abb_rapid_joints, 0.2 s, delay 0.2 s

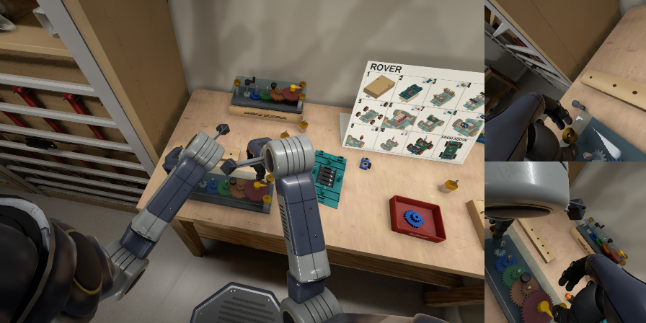R joints -58 26 27 104 -14 -90 0, 440 48 164, 0 0 -100, 91 42 0, 29, tips 15 25 124, 24 69 125, 6 69 125, -10 40 66, -21 39 60. L joints 43 19 -64 103 -21 -109 80, 437 258 88, 1 0 -100, -38 -93 -1, 30, tips 15 -25 124, 24 -69 126, 6 -70 126, -10 -40 66, -22 -39 59. Torso joints 655. Base. Head 12 55. Camera 104 17 685, 56 12 -82, 21 -98 0
T_ROB_R: MoveAbsJ [-58.2,25.6,26.7,104.3,-14.3,-89.6,0.3], vmax, fine, tool0;
T_ROB_R: g_MoveTo 29.3;
T_ROB_R: Set_thumb [15.3,24.7,124.1];
T_ROB_R: Set_index [23.5,69.0,124.8];
T_ROB_R: Set_middle [5.8,69.0,124.8];
T_ROB_R: Set_ring [-9.5,40.4,66.2];
T_ROB_R: Set_little [-21.1,38.9,59.6];
T_ROB_L: MoveAbsJ [42.6,19.3,-63.5,103.3,-21.3,-108.8,80.3], vmax, fine, tool0;
T_ROB_L: g_MoveTo 29.7;
T_ROB_L: Set_thumb [15.1,-24.5,124.2];
T_ROB_L: Set_index [23.8,-68.8,125.7];
T_ROB_L: Set_middle [5.9,-69.6,125.6];
T_ROB_L: Set_ring [-9.8,-40.4,65.8];
T_ROB_L: Set_little [-21.5,-39.2,59.3];
Set_torso [654.8];
Set_base [0.0,0.0,0.0];
Set_head [12.0,55.0];

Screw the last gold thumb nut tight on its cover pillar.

T_ROB_R: Set_thumb [15.5,23.9,124.1];
T_ROB_R: Set_index [23.5,69.1,124.8];
T_ROB_R: Set_middle [5.8,69.1,124.8];
T_ROB_R: Set_ring [-9.6,40.5,66.2];
T_ROB_R: Set_little [-21.5,38.8,59.6];
T_ROB_L: MoveAbsJ [39.8,20.2,-61.7,100.7,-20.7,-110.7,84.7], vmax, fine, tool0;
T_ROB_L: Set_thumb [14.8,-24.6,124.9];
T_ROB_L: Set_middle [5.9,-69.6,125.7];
T_ROB_L: Set_ring [-9.9,-40.4,65.9];
T_ROB_L: Set_little [-21.3,-39.2,59.3];
Set_base [0.1,0.0,0.0];
Set_head [11.9,55.0];
